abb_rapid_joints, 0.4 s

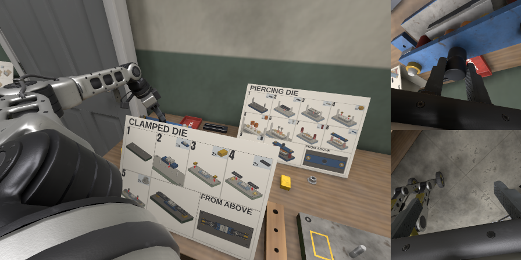R joints 101 -7 62 102 72 115 78, 305 -461 370, 0 0 -100, 0 -100 0, 110. L joints 116 99 -118 73 103 -68 138, 361 641 153, 40 -9 -91, 23 97 0, 29. Torso joints 480. Base. Head 52 36. Camera 95 69 519, 50 64 -58, 79 -62 0
T_ROB_R: MoveAbsJ [101.1,-6.7,62.3,102.0,71.5,115.2,77.8], vmax, fine, tool0;
T_ROB_R: g_MoveTo 110.0;
T_ROB_L: MoveAbsJ [116.4,99.5,-118.3,72.9,102.7,-67.8,137.5], vmax, fine, tool0;
T_ROB_L: g_MoveTo 29.1;
Set_torso [479.8];
Set_base [0.0,0.0,0.0];
Set_head [51.8,35.6];

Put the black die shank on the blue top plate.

T_ROB_R: MoveAbsJ [101.1,-6.8,62.2,102.0,71.5,115.2,77.9], vmax, fine, tool0;
T_ROB_L: MoveAbsJ [116.0,99.4,-118.9,72.6,103.3,-67.0,137.1], vmax, fine, tool0;
T_ROB_L: g_MoveTo 0.0;
Set_head [51.7,35.6];
